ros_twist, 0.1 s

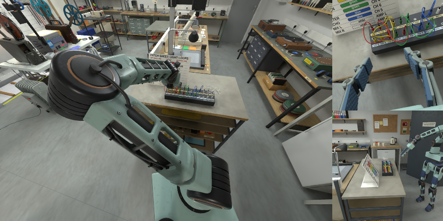R 604 -23 1127, 61 -23 -76, -36 -93 0, 73. Base. Camera -4 122 1593, 64 -10 -76, -16 -99 0

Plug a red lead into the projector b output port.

twist: {linear: {x: -0.132, y: 0.004, z: 0.056}, angular: {x: -0.06, y: 0.05, z: 0.03}}
gripper: {position: 0.112}
cmd_vel: {linear: {x: 0.000, y: 0.000}, angular: {z: 0.00}}
